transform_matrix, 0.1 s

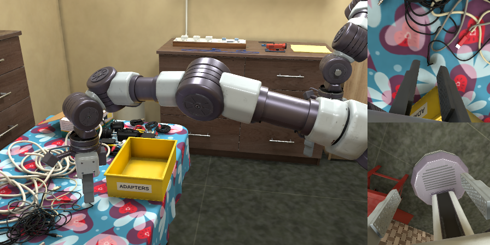R 307 30 822, 0 0 -100, 0 -100 0, 104. L 525 641 769, 2 5 -100, 96 -26 0, 29. Camera -164 846 1267, 75 -53 -40, -58 -82 0
right matrix: 1.000 0.002 -0.001 0.307 0.002 -1.000 -0.001 0.030 -0.001 0.001 -1.000 0.822; gripper: 0.104
left matrix: 0.262 0.965 0.015 0.525 0.964 -0.262 0.049 0.641 0.051 0.002 -0.999 0.769; gripper: 0.029

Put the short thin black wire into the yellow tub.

right matrix: 1.000 0.002 -0.001 0.307 0.002 -1.000 0.000 0.030 -0.001 0.000 -1.000 0.822
left matrix: 0.265 0.964 0.016 0.525 0.963 -0.265 0.051 0.642 0.053 0.002 -0.999 0.764
